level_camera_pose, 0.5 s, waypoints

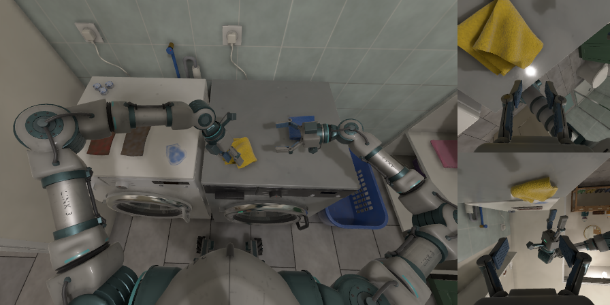R 165 573 380, -94 31 12, -13 1 -99, 90. L 16 618 316, 43 88 -18, 74 -46 -49, 43. Base. Head 2 61. Camera 1558, 0 87 49, 100 0 0
R541643345406531512487501401090 L504655329543588482574454451043 B500500500 E500500

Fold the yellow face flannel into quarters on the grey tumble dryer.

R545643345405530495505500400090 L507655331510598485547482413043
